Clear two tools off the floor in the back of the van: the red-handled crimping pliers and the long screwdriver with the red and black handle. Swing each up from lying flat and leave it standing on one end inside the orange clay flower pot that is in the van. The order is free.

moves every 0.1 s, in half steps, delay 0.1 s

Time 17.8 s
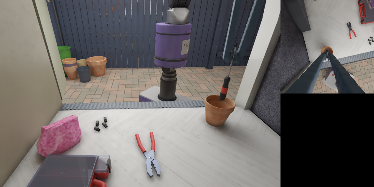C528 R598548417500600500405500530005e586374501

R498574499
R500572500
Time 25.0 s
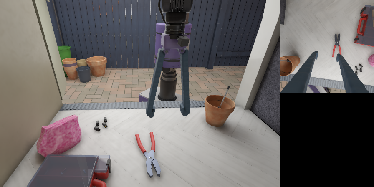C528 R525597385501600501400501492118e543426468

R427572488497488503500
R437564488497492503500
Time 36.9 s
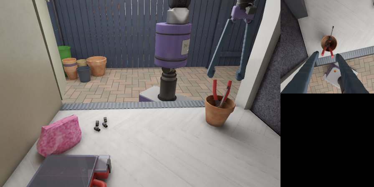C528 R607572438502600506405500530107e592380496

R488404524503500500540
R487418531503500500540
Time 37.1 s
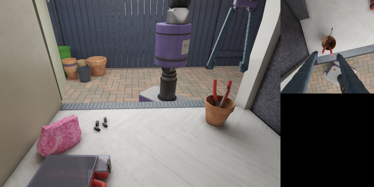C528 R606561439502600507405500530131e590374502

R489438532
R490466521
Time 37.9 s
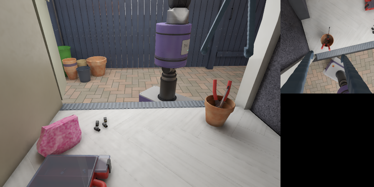C528 R604548445502600508405500530171e588366511

hold
hold
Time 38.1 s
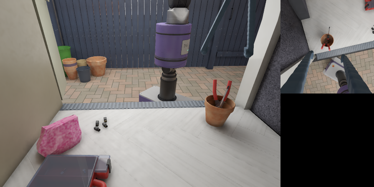C528 R604548445502600508405500530171e588366511

hold
hold
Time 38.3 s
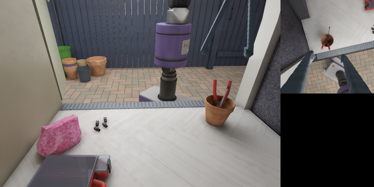C528 R604548445502600508405500530171e588366511

hold
hold
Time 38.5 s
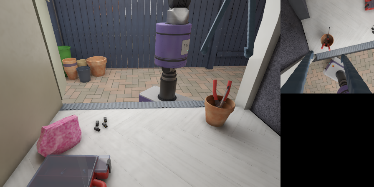C528 R604548445502600508405500530171e588366511

done
